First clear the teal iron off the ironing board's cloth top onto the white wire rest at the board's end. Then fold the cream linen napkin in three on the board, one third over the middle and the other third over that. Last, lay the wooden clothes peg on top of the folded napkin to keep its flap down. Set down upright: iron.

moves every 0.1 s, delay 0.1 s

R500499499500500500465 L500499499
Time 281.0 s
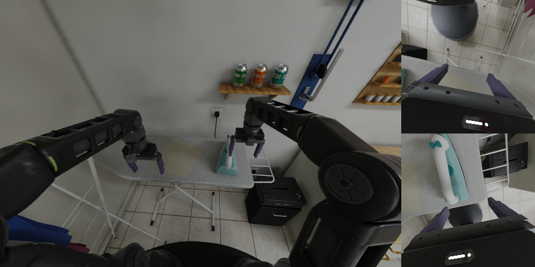C540 R554626360500600500600500493110e566545277 L446626337500600500400500507110e434541254

R498499505501501500500
R495499515503501500500
R491499527504502500500
R487498537506504500500
R485498542507504500500
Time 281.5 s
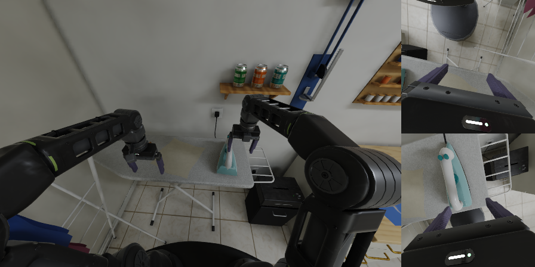C540 R551626369500600504600500490093e564547282 L446626337500600500400500507110e434541255

R485498543507504499500
R487498536507504499500
R491499525505502500500
R495499513503501501500
R499499504
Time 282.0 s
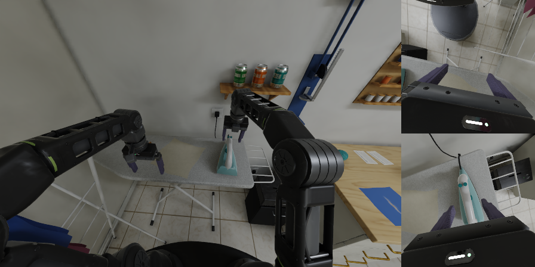C540 R545625388501599514599501484075e556553294 L446626337500600500400500507110e434541254

R500498500501500500500
hold
hold
hold
hold
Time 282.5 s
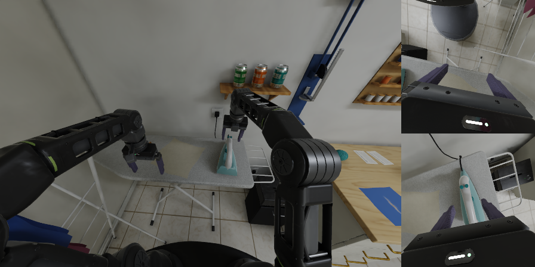C540 R544625389501599515599501484075e555554295 L446626337500600500400500507110e434541254

R501499498
hold
hold
R500501499500500500480
R501510500
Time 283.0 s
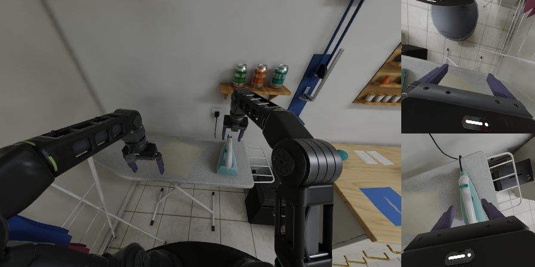C540 R544625388501599515599501484075e555554295 L446626337500600500400500507110e434541254

R501521501499500500500
R501529503498500500500
R501532503497500500500
R501529503498500500500
R501523502499500500500
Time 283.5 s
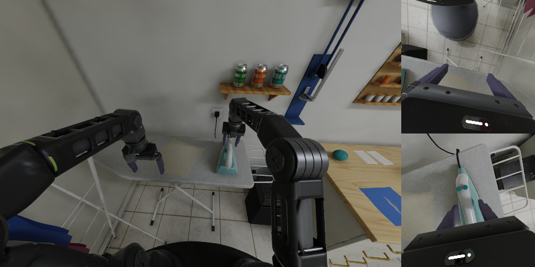C540 R545639390501599511599500484055e555557299 L446626337500600500400500507110e434541254

R501512500
R500503499500500500500
hold
R500499499500500500460
R501499499500500500460
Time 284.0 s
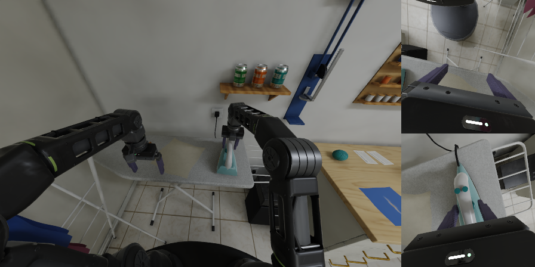C540 R545643390502599510599500484055e554559301 L446626336500600500400500507110e434541254

R501499499500500500460
hold
R500499499500500500460
R500499499500500500460
hold
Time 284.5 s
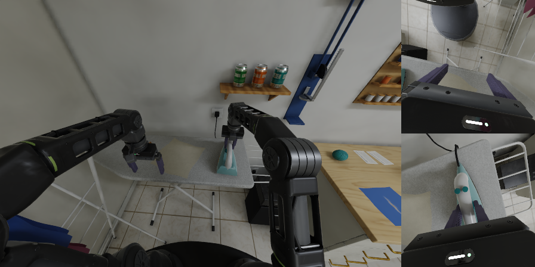C540 R544643390501600510599500484029e554559301 L446626337500600500400500507110e434541254

hold
R502498499
R502493499
R502486499
R501481499
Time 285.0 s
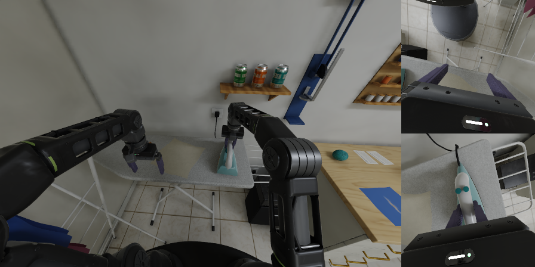C540 R545643390502600509599500484029e554559301 L446626336500600500400500507110e434541254

R499480499
R499482499
R500488499
hold
hold
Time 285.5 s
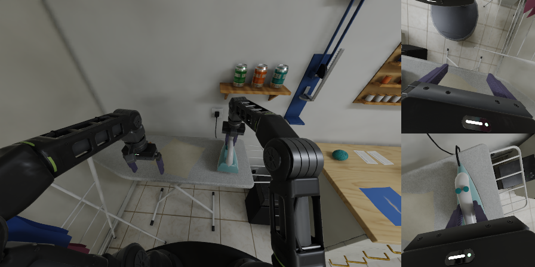C540 R545637390502600510599500484029e554559300 L446626336500600500400500507110e434541254

R511495497
R523496496500499500500
R537497495500498500500
R544497495500498500500
R549496494500498499500
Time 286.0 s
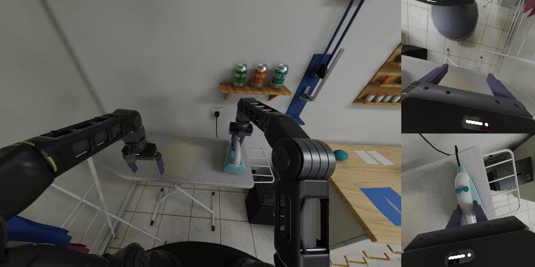C540 R556637389501600510599501487029e559558299 L446626336500600500400500507110e434541254

R548496493500498499500
R548496494
R549496494500499500500
R548497494
R545498494501499499500
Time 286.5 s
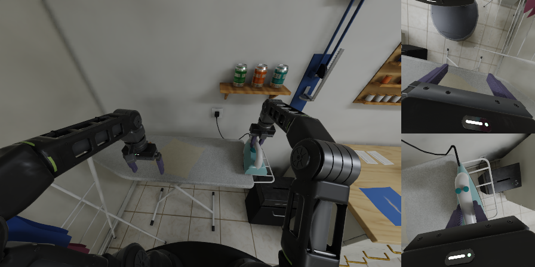C540 R583638387500600509600500490029e569558297 L446626336500600500400500507110e434541254

R533505496501499499500
R520512497
R507515498
R501512498
R498508498
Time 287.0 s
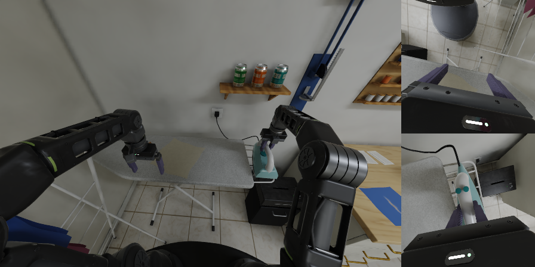C540 R596645386501599510600500491029e575560298 L446626336500600500400500507110e434541254

R499504498
hold
R500497498500500500500
hold
hold
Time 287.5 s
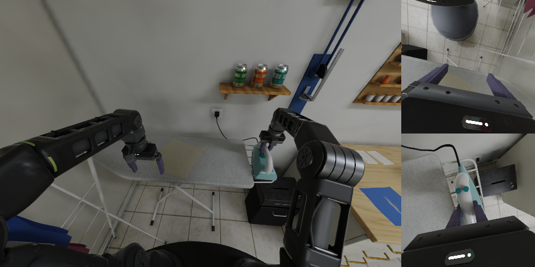C540 R596648386501600510600500492029e575561299 L446626336500600500400500507110e434541254

L500500499
L502501500500500499500
L505503501500501497500
L508506502499502495500
L511509504498502494500
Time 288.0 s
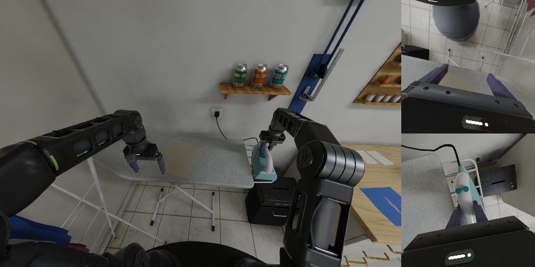C540 R596648386501600510600500492029e575561299 L447627337503600499400503508110e434541255

L514512506498503493500
L517515506498503492500
L520518506497503492500
L522521506497504492500
L523523507497504493500e500505528
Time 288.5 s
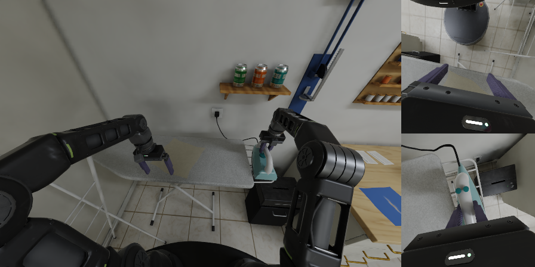C540 R596648386501600510600500492029e575561299 L456636341517598493402517513110e430543264

L523525506496503494500e509504530
L525529507496504496500e516504535
L524532508496504498500e522504535
L518527507498503500500e525503528
L512523507500502502500e528502522
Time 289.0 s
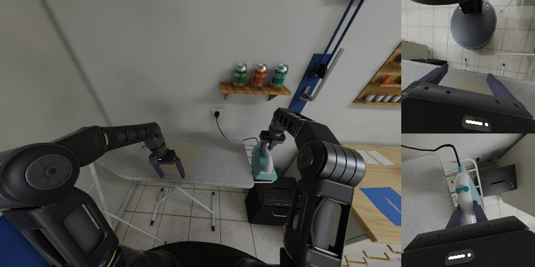C540 R596648386501600510600500492029e575561298 L468650345523596485405526518110e435546280

L509520508501502505500e531501518
L506517509503503506500e533501514
L502513511504503506500e534501509
L500508513505502507500e534501505
L499503514506501507500e532501501
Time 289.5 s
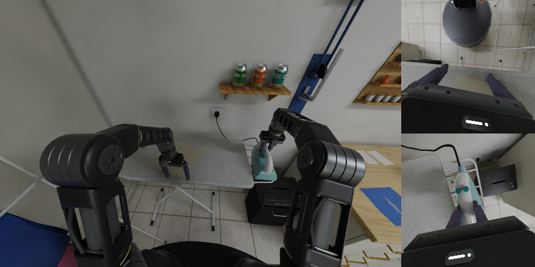C540 R596648386501600510600500492029e575561299 L472660351513598487404516523110e451546289

L498499514507501507500e529501498
L497496513507502506500e525501496
L498495511506502505500e521501496
L498495508504501504500e516501497
L498496505503500502500e511501498
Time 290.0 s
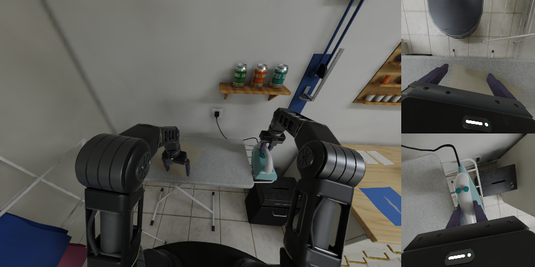C540 R596648386501600510600500492029e575561299 L471659358502600498404502527110e466546288

L499498502502500501500e506501499
L499499500
hold
hold
hold
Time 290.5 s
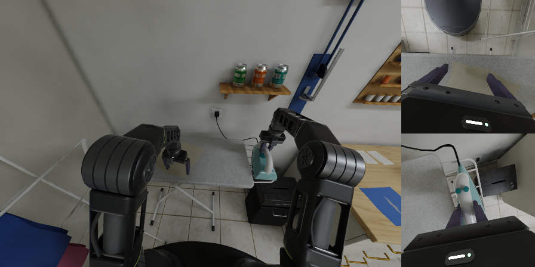C540 R596648386501600510600500492029e575561299 L471658360500600500404500527110e469547287

hold
hold
L499499498
hold
hold
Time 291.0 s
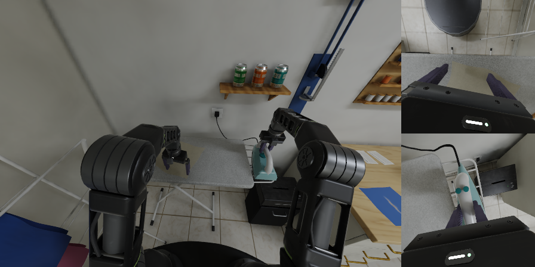C540 R596648386501600510600500492029e575561299 L471658359500600500404500527110e469546287

hold
R499495499
hold
hold
L499499498
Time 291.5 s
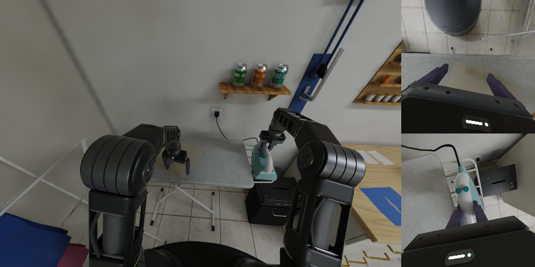C540 R596648386501600510600500492029e575561298 L471658359500600500404500527110e468546286

hold
hold
hold
hold
R499499499500500500526 L499499499500500500490
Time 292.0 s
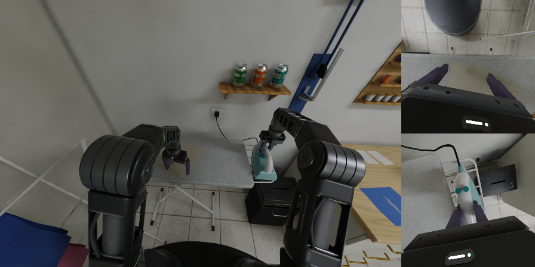C540 R596648386501600510600500492029e575561298 L471658359500600500404500527110e468546286

hold
hold
R499500498
hold
hold
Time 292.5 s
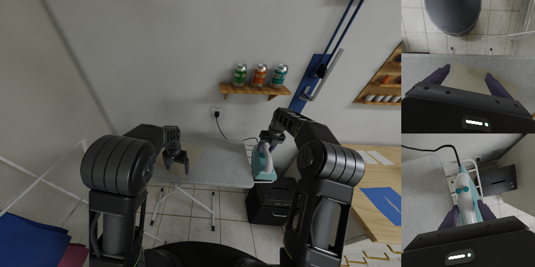C540 R596648386501600510600500492055e575561299 L471658359500600500404500527100e469546287

L500501499
L500508499
L499516499
L499518499
R500497499 L500518499
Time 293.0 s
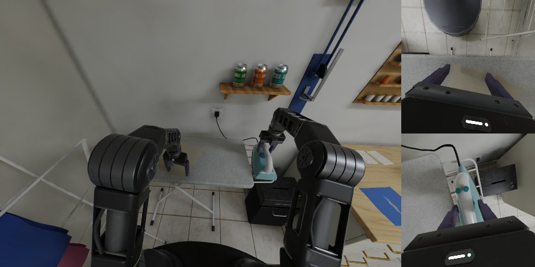C540 R596648386501600510600500492055e575561299 L471663359500600500404500527100e469548288

R500487498501499500500 L500514498
R499474497503499499493 L499509498500501500491
R494462494503498499500 L497504500
R485458493503496500500 L495503500500500500490
R469470492502491500500 L494503500500500500490
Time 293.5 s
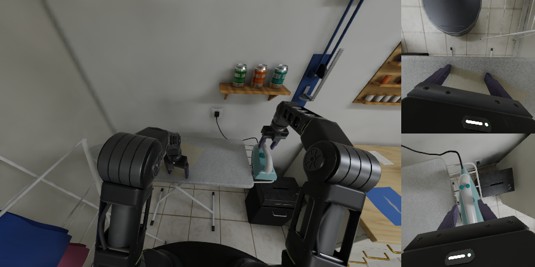C540 R594636385501599514600499494050e575557295 L470668360500600500404500528092e470549292

R454485490500485501500 L493503500500500500490
R446493489499483501500 L492503501500500500490
R445495488499483501500 L493503501500500500490
R444499488500483502500 L493503500500500500490
R445502488500483502500 L493503500500500500490
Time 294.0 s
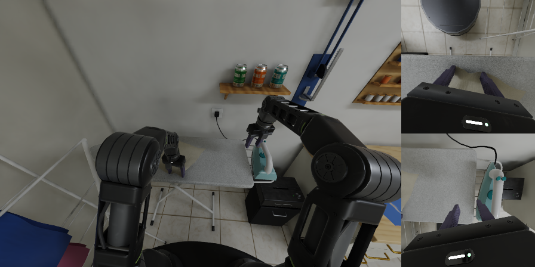C540 R568629379496599514597501522048e571550286 L468668361500600500404500528068e469549293

R446507487501483501500 L495503500
R447511487502484501500 L497502499
R448513487501485501500 L497496499
R448514487501485502500 L497488499
R447514486502484502500 L499479499
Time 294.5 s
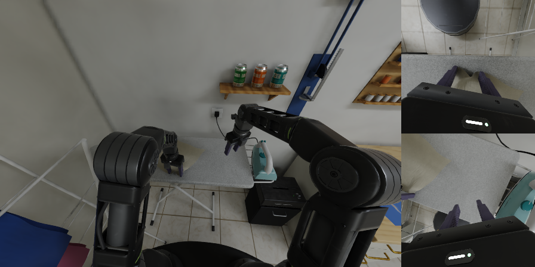C540 R539635372490599514586502551048e567548283 L466667361500600500404500528061e468549292

R448513486502484501500 L499475499500501500539
R448513486502485501500 L488476505500504500500
R449514486502485502500 L476480511500508500500e490500503
R448514487502485502500 L466488516500511500500
R448514487501484501500 L460496518500513501500
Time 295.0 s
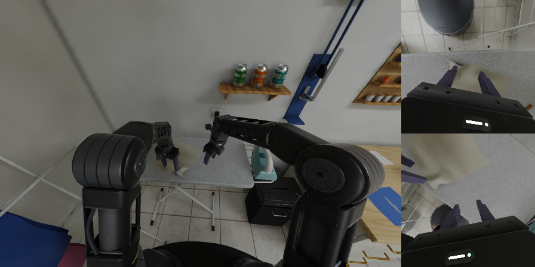C540 R511643365483598513567501574048e561548285 L459655364500600500407500536062e464547289

R449514487501484501500 L457502518500512501500
R449515488502485502500 L460505518500509500500
R450517491502487502500 L469506514500505500500
R452517495502490501500 L480506509
R462515498501493501500 L491503504
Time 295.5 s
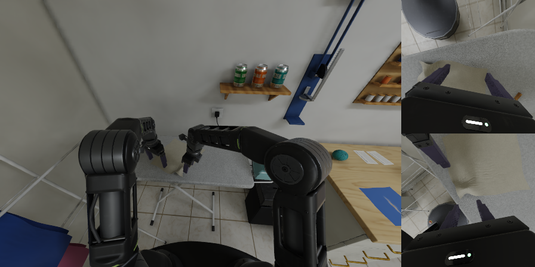C540 R483652359479597510544500590048e550552292 L439658373500600499414500551100e456552298

R474511499501496501500 L497500500
R488506500
hold
hold
hold
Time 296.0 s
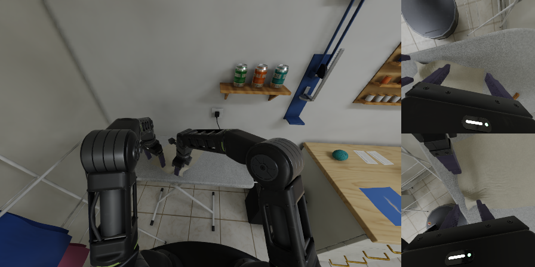C540 R473656359478597510540500592048e543556296 L437658374500600500414500551100e456553300

hold
L501499499
R501499500 L502499500
hold
hold
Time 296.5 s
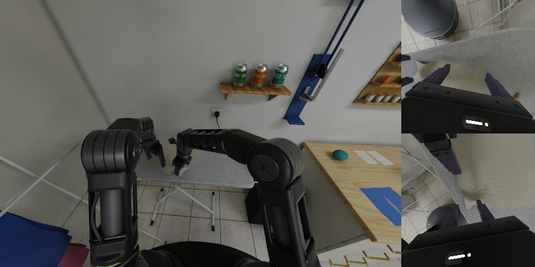C540 R473656359477597510540500592048e543556296 L438658374500600500414500550100e456553300

R501499499
hold
L501500499
L501507499
L501516498
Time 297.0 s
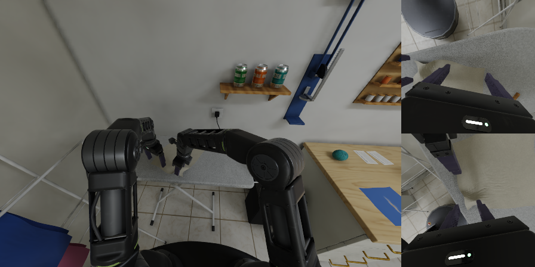C540 R473656359477597510540500592048e543556296 L438659374500600500414500550100e456553300

L501519498
L501518499
L500514500
L501509499500500500491
L503503498e505502502
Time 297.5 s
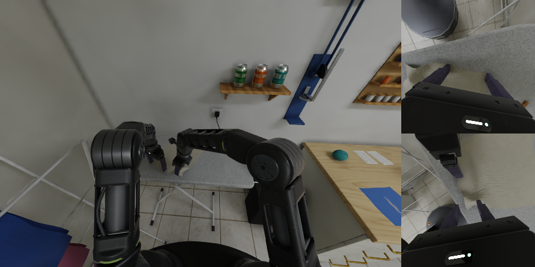C540 R473656359477597510540500592048e543556296 L438668374500600500414500550100e456556304

L505502496500500500490
L506502496500500500490
L505502496500500500490
L506502495500500500490
L506502495500500500490
